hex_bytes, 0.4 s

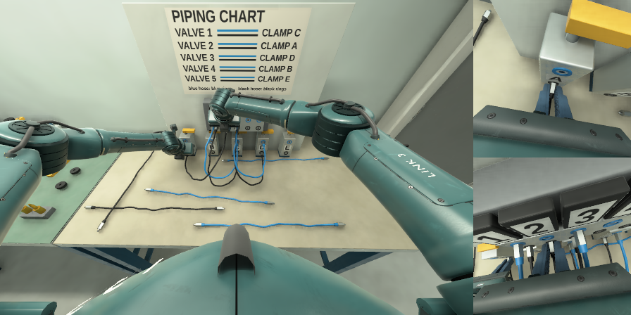R -43 380 550, -1 82 57, 100 2 -1, 11. L -238 524 550, 0 82 58, 100 1 -2, 11. Base. Head 0 45. Camera 566, 0 71 71, 100 0 0

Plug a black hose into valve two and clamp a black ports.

7FD8028067FD7F57FFC538018008008017ED7FEC557FB7FF801800800
